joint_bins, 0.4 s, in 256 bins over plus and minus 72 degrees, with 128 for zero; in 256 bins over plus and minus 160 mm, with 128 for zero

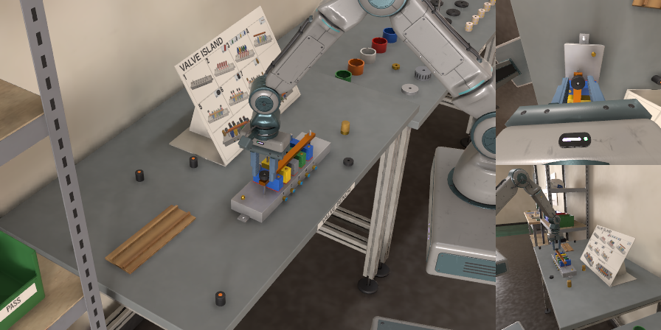R joints 9 41 9 105 -11 34 -70, 565 -12 101, 0 0 -100, 98 -22 0, 35. Torso joints 602. Base. Camera 297 1271 1148, 18 -77 -62, -97 -23 0

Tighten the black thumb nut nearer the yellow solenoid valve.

144 131 149 128 103 132 63 81 128 128 128 128
